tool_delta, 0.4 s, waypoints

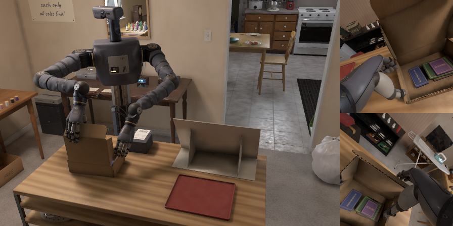R -447 723 1295, 1 100 4, -21 4 -98, 96, tips 15 -13 123, 21 106 124, 4 107 125, -13 107 122, -28 105 102. L -282 842 1331, -30 95 4, 13 0 99, 63, tips 15 -8 124, 21 -85 125, 4 -86 125, -12 -86 122, -28 -88 109. Base. Camera 945, -1 43 90, 100 3 0

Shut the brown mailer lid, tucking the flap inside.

R501500500t500500501i500500500m500500500r500500500l500500500 L498500505500500500499t500500500i500500500m500500500r500500500l500500500 B500500500
